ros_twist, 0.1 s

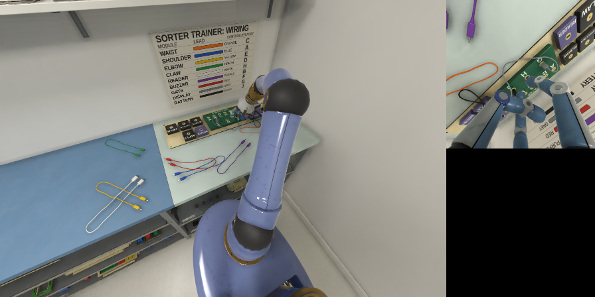R 580 -249 126, 42 17 -89, 84 30 46, 28, tips 0 28 102, 17 9 146, -16 9 146. Base. Camera 9 117 654, 57 -28 -77, -44 -90 0

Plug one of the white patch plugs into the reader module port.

twist: {linear: {x: -0.036, y: 0.196, z: 0.016}, angular: {x: -0.24, y: 0.37, z: 0.57}}
gripper: {position: 0.028}
thumb: {thumb_x: 0.000, thumb_y: 0.000, thumb_z: 0.000}
index: {index_x: 0.000, index_y: 0.000, index_z: 0.000}
middle: {middle_x: 0.000, middle_y: 0.000, middle_z: 0.000}
cmd_vel: {linear: {x: 0.000, y: 0.000}, angular: {z: 0.00}}
